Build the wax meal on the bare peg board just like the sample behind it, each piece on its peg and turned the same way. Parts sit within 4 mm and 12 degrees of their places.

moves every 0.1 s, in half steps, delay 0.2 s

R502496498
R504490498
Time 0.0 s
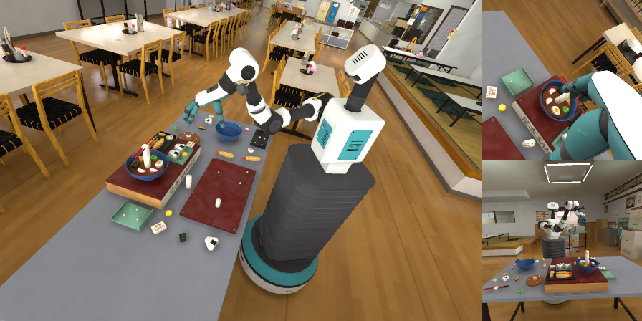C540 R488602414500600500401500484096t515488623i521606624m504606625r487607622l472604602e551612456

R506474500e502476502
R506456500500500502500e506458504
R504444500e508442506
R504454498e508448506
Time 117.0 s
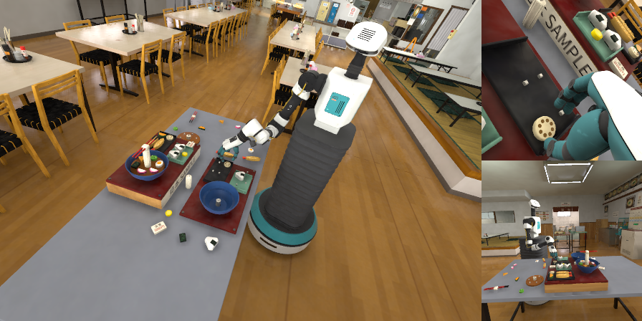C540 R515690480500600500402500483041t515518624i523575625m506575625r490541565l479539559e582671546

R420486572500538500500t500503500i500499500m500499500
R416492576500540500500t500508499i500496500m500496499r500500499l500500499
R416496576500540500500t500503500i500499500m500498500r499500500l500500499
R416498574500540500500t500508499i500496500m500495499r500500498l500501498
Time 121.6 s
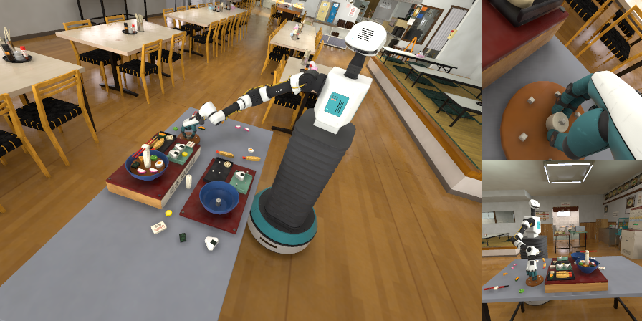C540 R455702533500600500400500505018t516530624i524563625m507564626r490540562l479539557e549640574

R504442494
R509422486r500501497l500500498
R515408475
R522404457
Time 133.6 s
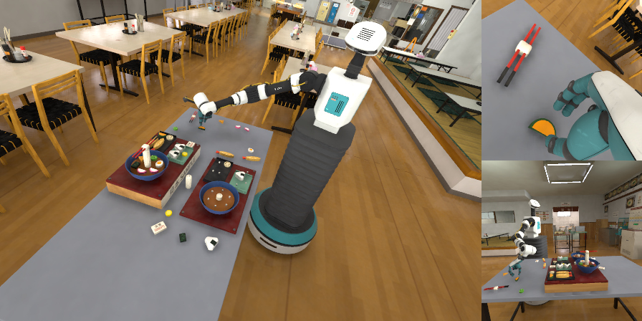C540 R471697569499600496521504598033t515523624i523571625m506570625r490540566l478539559e544636569

R506530500500500502500
R504518498
R504510500
hold
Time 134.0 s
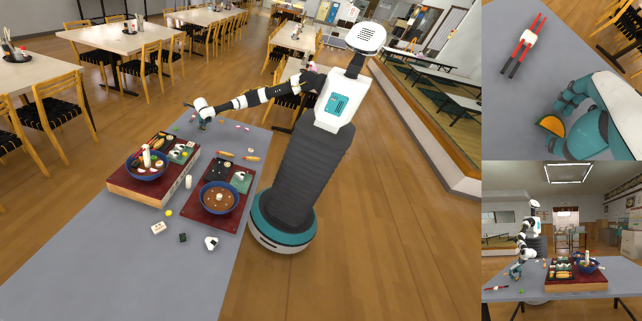C540 R471705569499600496521504598033t515523624i523571625m506570625r490540566l478539559e545640564

R504498500
hold
Rt500505500i500495500m500495500
hold
Rt500505500m500495500
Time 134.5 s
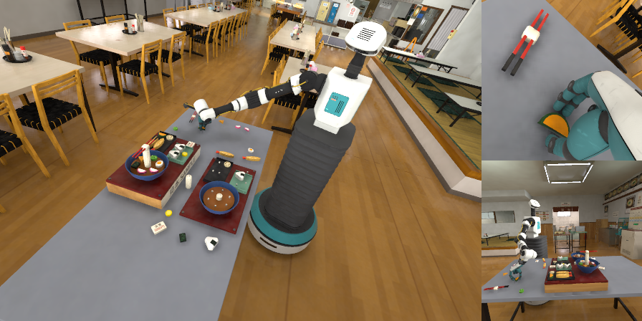C540 R471706569499600496521504598033t515523624i523570625m506570625r490540566l478539559e545641563

Rt500505500i500495500m500495500
Rt500504500i500495500m500495500
Rt500504500i500495500m500495500
Rt500502500i500499500m500499500
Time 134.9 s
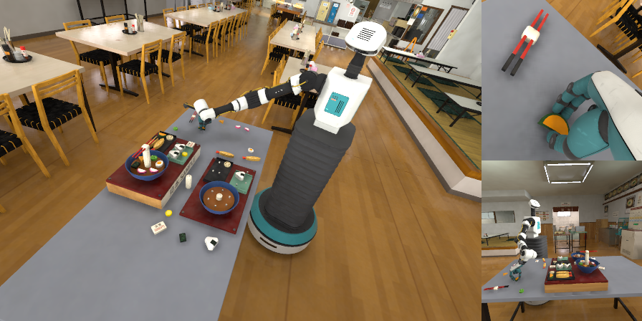C540 R471706569499600497521504598021t515528625i523565626m506564625r490540566l478539559e545641563

Rt501509498i500497499m500497499r500500499l500500499
Rt501515495i499494498m500494497r500500497l501500497
Rt502519494i499492497m500492496
Rt501517494r500500497
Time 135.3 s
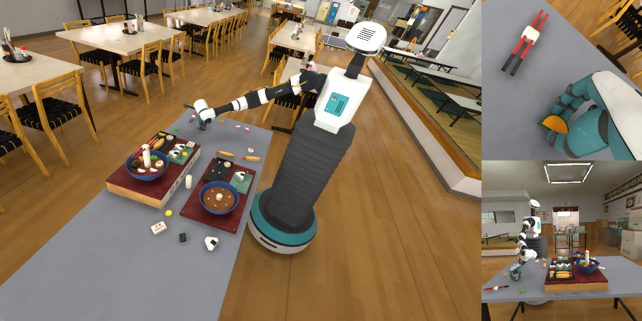C540 R471706569499600497521504598019t515529625i524563626m506563626r490540565l478539559e545641563

R504494498500502500500t501518494i499490497m499490496r500500497l501501498
R504482496500504500500t501517495l501501498
R506470492500504500500r500500497l500500498
R511458479500496502500r500501497l500500498
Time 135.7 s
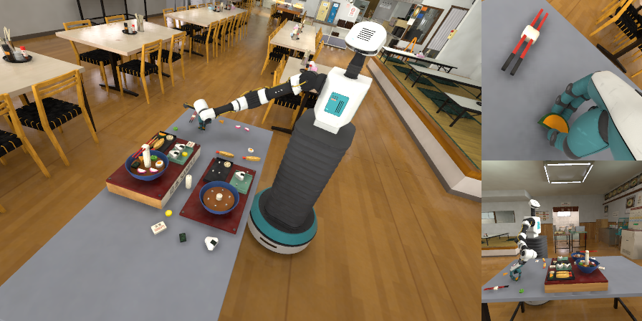C540 R471705569499600496522504598017t515530624i524563625m506563625r490540561l479540555e545640563

R520456461500486500500
R527458443500472500500t502518495i498492498m500491497r500501497l500501498
R532462432498464500500
R534466428498458500500
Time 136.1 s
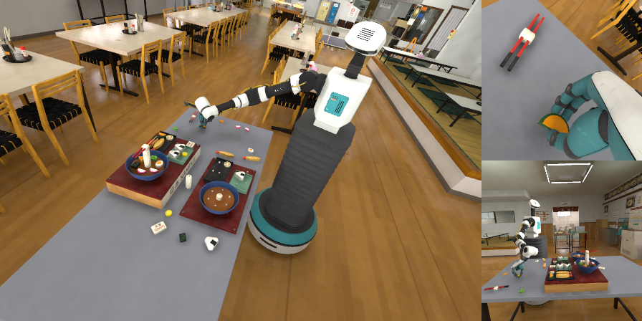C540 R474698562499600497513504599017t515530624i524562625m506562625r490541558l479540553e546638571

R532472428500458498500i498491497r500501499l500501499
R530476425500456498500
R530478423500454500500
R532480426500450500500t501518494i499491497r500501499
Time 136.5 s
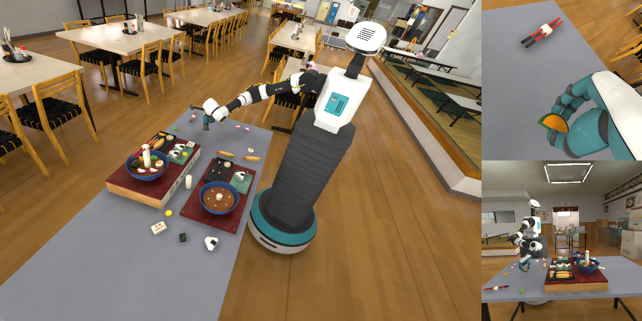C540 R480693547500600496484504599017t516530625i523563626m506562626r490541557l478541552e548638575

R532484426498448500500
R530486425498442500500
R530486425500438500500
R530488425500432500500
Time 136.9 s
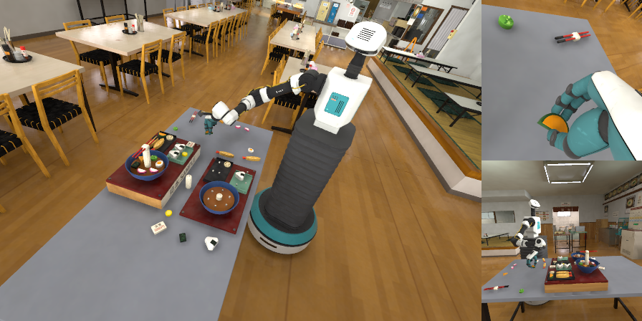C540 R486690532501600496449504586017t515530624i524563625m506562626r490542556l478542551e551643574

R530490425498428500500
R532490426498420500500
R532490426500416500500
R532492426500410500500
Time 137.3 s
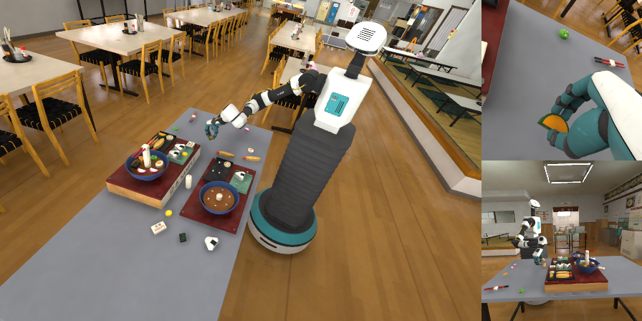C540 R491688517503600497414504551017t515530624i524563625m506562626r490542556l478542551e556648574

R530494423498406500500
R530496423498400500500
R530498425498398500500
R530500425498396500500
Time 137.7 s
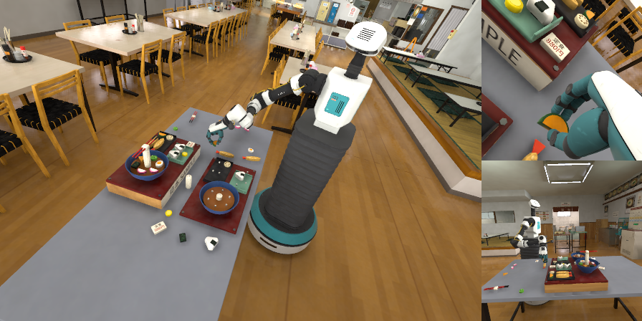C540 R497687504504600500400504498017t515530624i524563625m506562626r490542556l478542551e557648577

R530502425498396500500
R528506431498402500500
R525512439498408500500
R518520453498424498500
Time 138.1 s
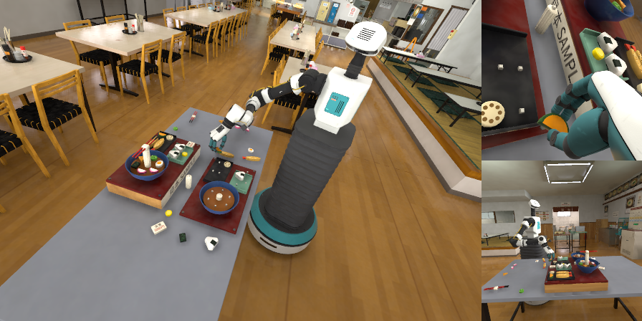C540 R502688490503600502426504433017t515530624i524563625m506562626r490542556l478542551e555644578

R514528467498438498500
R507528482498458500500
R504520494500474500500
R502508500500488500500
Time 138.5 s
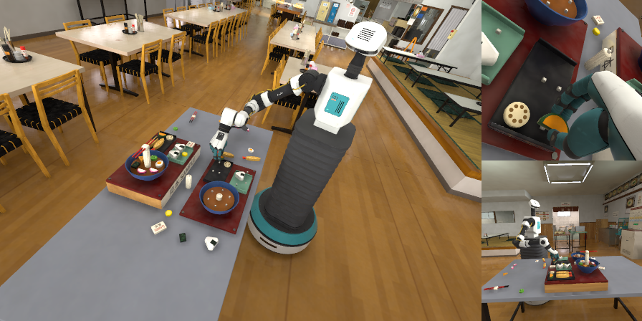C540 R505693481502600503468504405017t515530624i524563625m506562626r490542556l478542551e554648571

hold
hold
hold
hold
hold
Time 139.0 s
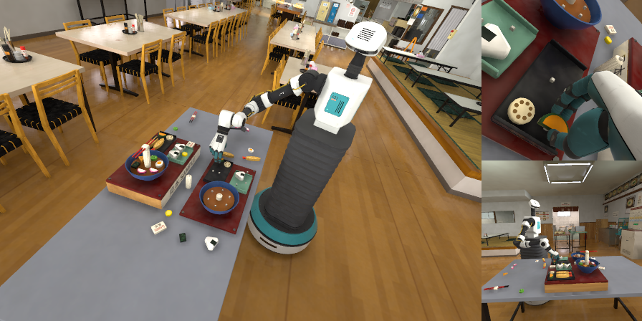C540 R506695481502600503475503403017t515530624i524563625m506562626r490542556l478542551e555649569

R500498500
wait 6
R504500500
R506504500502498502500
R506508500
R506508500502498502500
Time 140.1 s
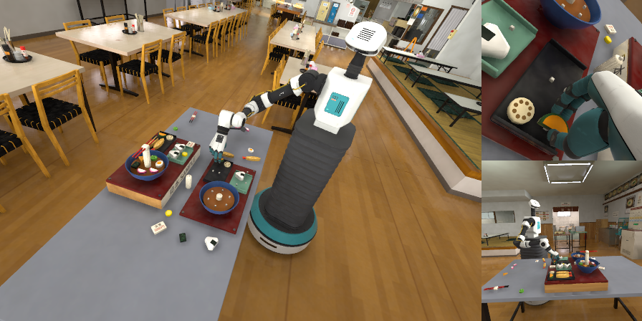C540 R505695481502600503475503403017t515530624i524563625m506562626r490542556l478542551e555649569

R504508500
R502508500
R502510500
R502506500
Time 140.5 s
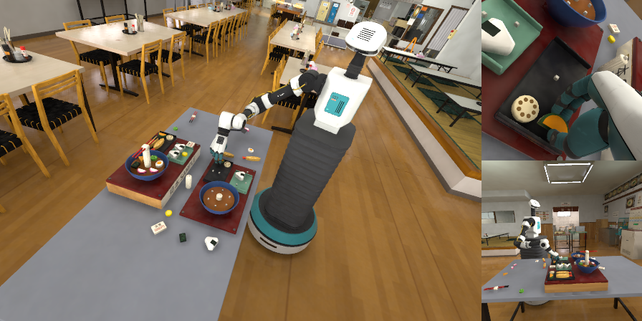C540 R506697481501600504476504403017t515530624i524563625m506562626r490542556l478542551e556651568

R502502500
hold
hold
Rt501512497i499494498m500493497
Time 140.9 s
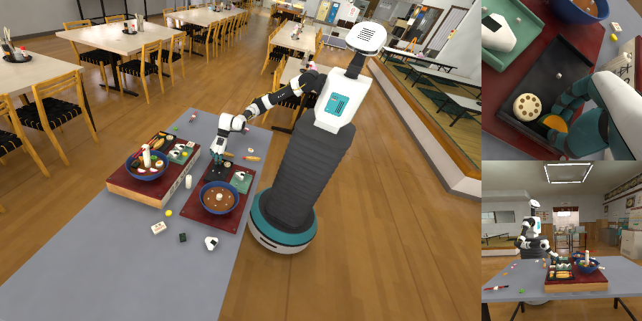C540 R506699481501600504476504403017t515530624i524563625m506562626r490542556l478542551e557652568

Rt500504499i500498499m500498499
R502496498t500499500i500501500m500501500
R502494496t500497500i500503500m500503500
R502490498t500494500i500505500m500506500r500500501
R502484498t500494500i500506500m500507500r500498503l500498504
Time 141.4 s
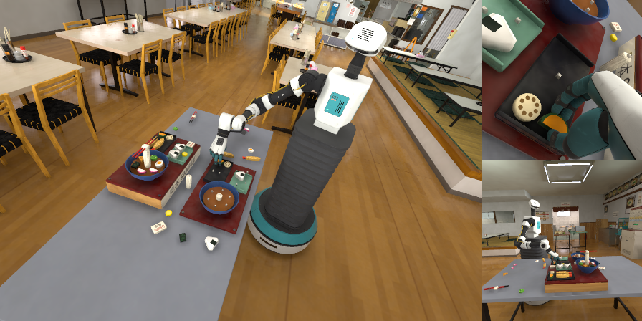C540 R506699481501600504476504403019t515529624i524564625m506564626r490542556l478542551e557652567

R502472500t500494500i500504500m500504500r500498506l500499503
R502464500t500495500i500501500r500499504l501497504
R502470500t500499500r500500503l501499504
Rt500502500r500500502l501499504
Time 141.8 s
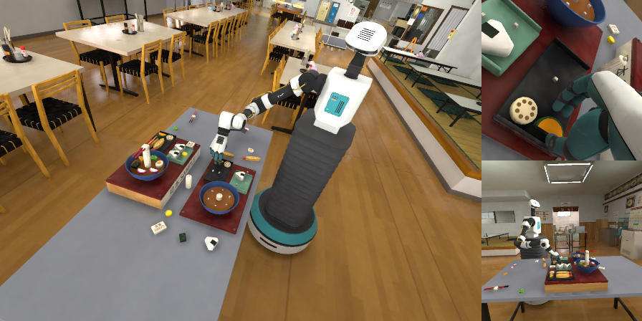C540 R506695481501600504476504403032t515522624i524570625m507570626r490540561l478540555e555650568

hold
Rr500500502l500500502
Rr500500502
R500490500500504500500
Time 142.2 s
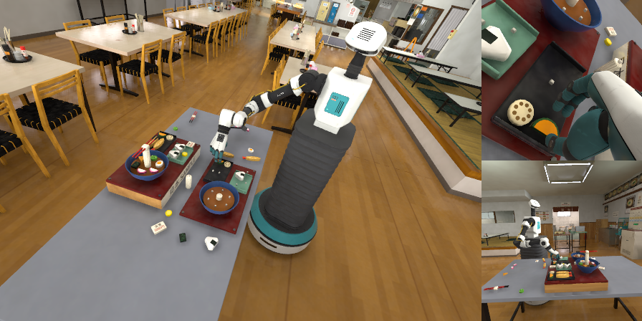C540 R506693481501600504476504403030t515524624i524569625m507570626r490540563l479539559e554649569

R500478502500512500500r500500502
R492464508500524500500
R477454519500540500500
R454452534500556502500
R433458551500568502500
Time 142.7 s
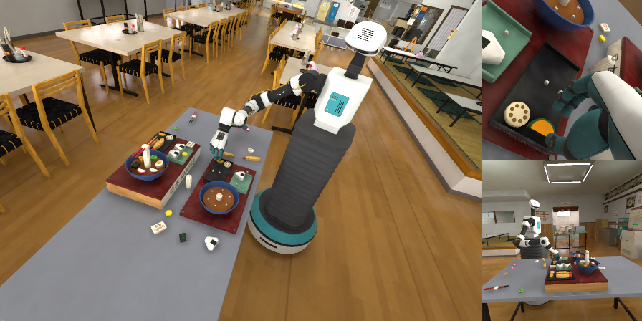C540 R505690481501600504469504405030t515524624i524569625m507570626r490540565l479539559e553647570

R421468560498574502500t500496500i500504500m500504499
R413478564498574502500
R412488566498568502500
R412494566500562502500m500501500
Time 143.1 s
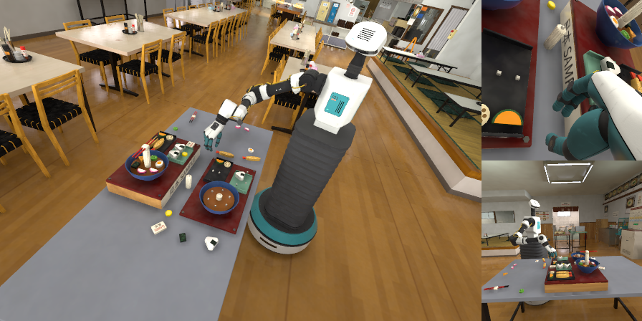C540 R493682490502600503432504427031t515524624i524570625m507570626r490540566l479539559e548636578

R412500566500554502500
R412502566500546502500
R417506564500538504500
R419508562500530504500
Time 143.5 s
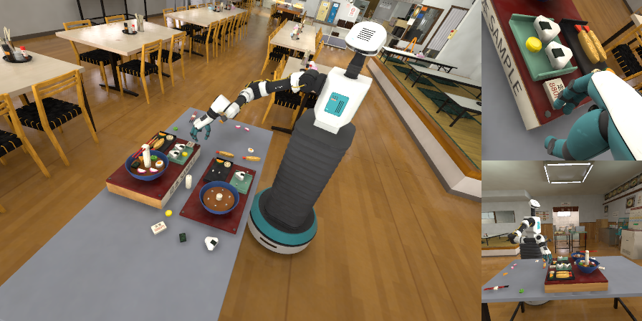C540 R475681503502600501407502463037t515521624i524573625m507573625r490540566l479539559e546632578

R429512554500522502500
R439514547500512502500
R456514534
R471516524502498502500
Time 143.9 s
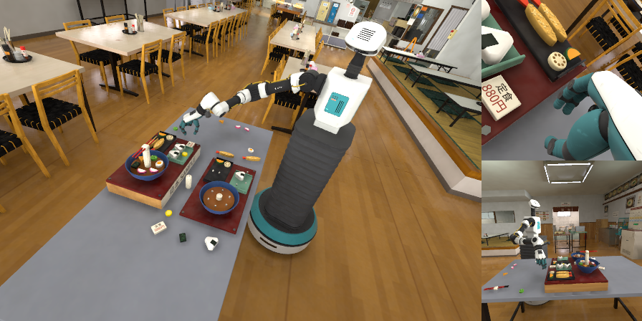C540 R458683516501600500401501485037t515521624i524573625m507573625r490540566l479539559e544634573

R483510513502496502500
R494504506
hold
hold
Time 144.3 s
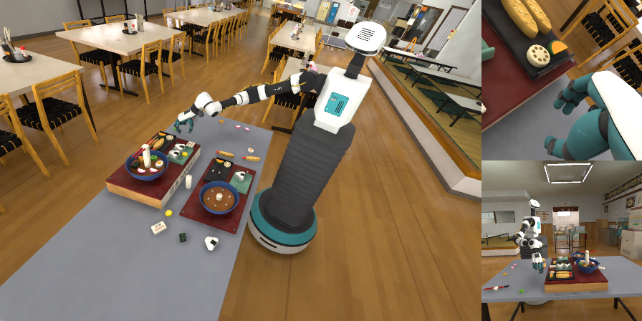C540 R450687522500600500401501485037t515521624i524573625m507573625r490540566l479539559e544636569

hold
hold
hold
B494500503
B482499508
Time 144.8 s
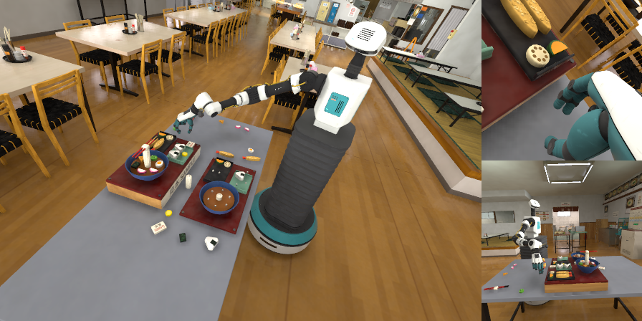C540 R450687522500600500401500485037t515521624i524573625m507573625r490540566l479539559e544636569

B469497513
B457496518
B448495522
B440495526
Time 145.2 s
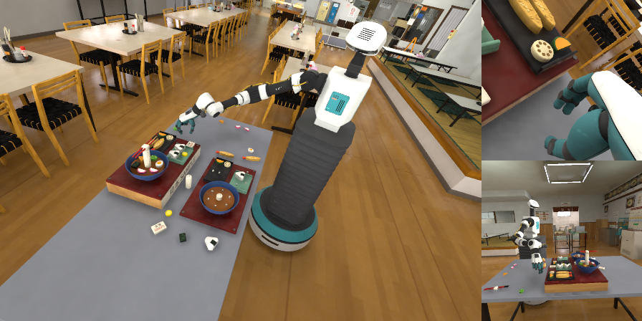C540 R455687525500600501402500482037t515521624i524573625m507573625r490540566l479539559e547635576

B436494528
B432494530
B434493529
B437494527
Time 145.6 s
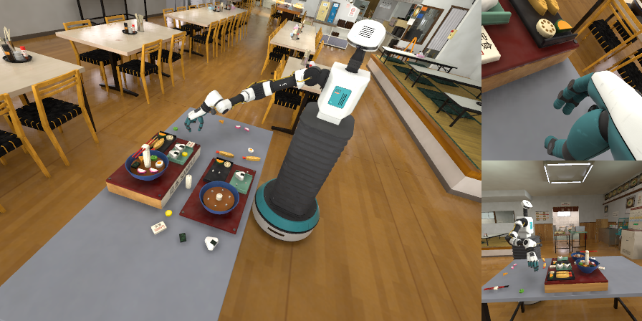C540 R467687533500600501404500474037t515521624i524573625m507573625r490540566l479539559e554636591

B443495524
B452496521
R502498496500500500500 B462496517
B473498512
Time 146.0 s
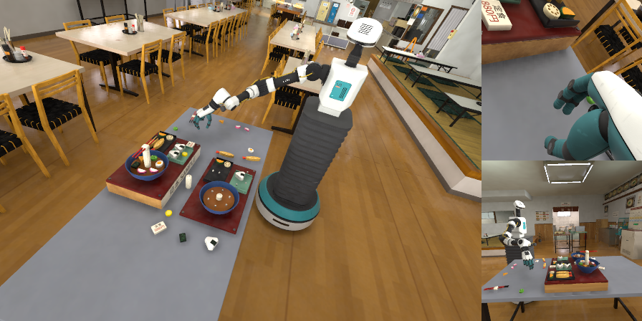C540 R476687542500600500405500468037t515521624i524573625m507573625r490540566l479539559e559636602

B487499505
R502498494 B495499502
B494496503
B488493507
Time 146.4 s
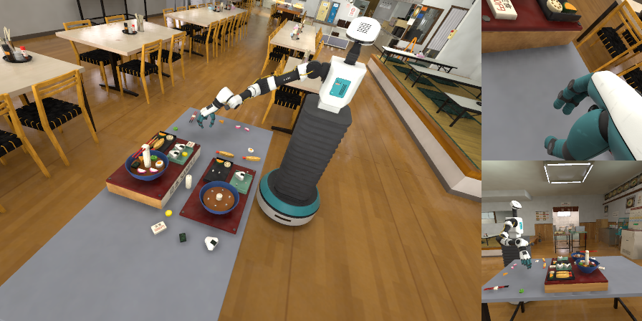C540 R479687545500600500406500465037t515521624i524573625m507573625r490540566l479539559e561636609

B481489510
B475486512
B470483515
B466480517
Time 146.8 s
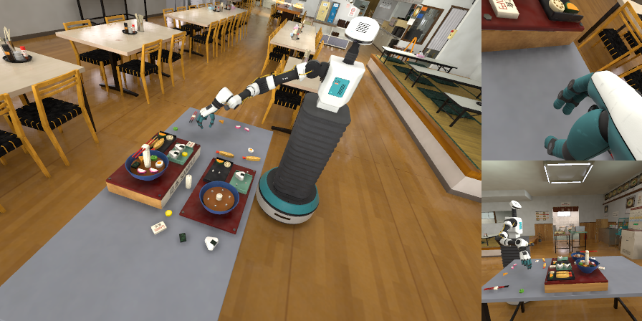C540 R479687547500600500407500463037t515521624i524573625m507573625r490540566l479539559e559636615

B463478519
B460476521
B458475522
B457475522
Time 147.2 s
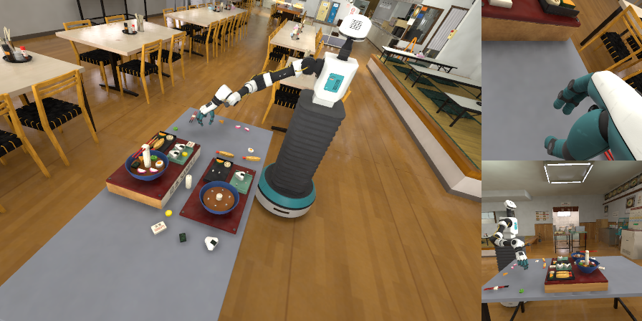C540 R478687553500600500409500458037t515521624i524573625m507573625r490540566l479539559e555636623

B457475522
B458475522
B460476521
B462478519
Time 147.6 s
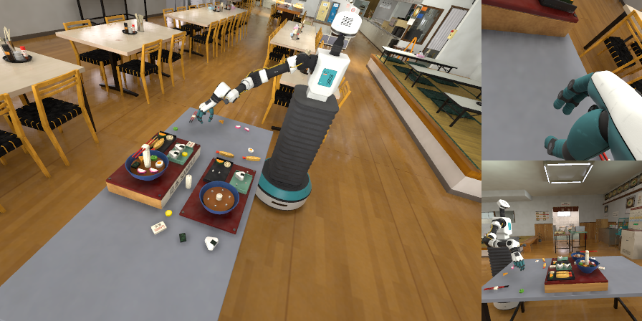C540 R476687561500600500412500452037t515521624i524573625m507573625r490540566l479539559e548636638

B466480517
B470482516
B475485513
B480489510
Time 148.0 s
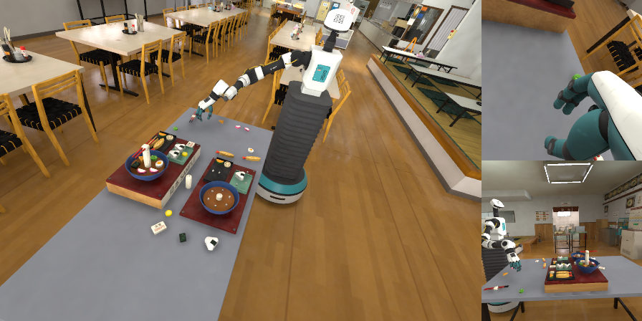C540 R474687568500600500415500447037t515521624i524573625m507573625r490540566l479539559e541636647

B486492507
B493496504
B498498502
B498496502
